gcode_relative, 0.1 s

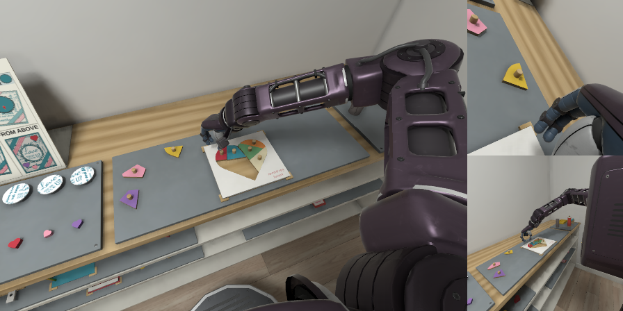R 509 -128 73, 2 0 -100, 87 49 2, 25, tips 12 21 104, 20 58 105, 5 58 105, -8 34 55, -18 33 49. Base. Head -22 52. Camera 121 -31 528, 57 -23 -79, -37 -93 0

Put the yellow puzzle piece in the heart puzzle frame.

G91 G1 X5.8 Y9.7 Z-0.2 A-0.2 B0.1 C-3.8 S24.6
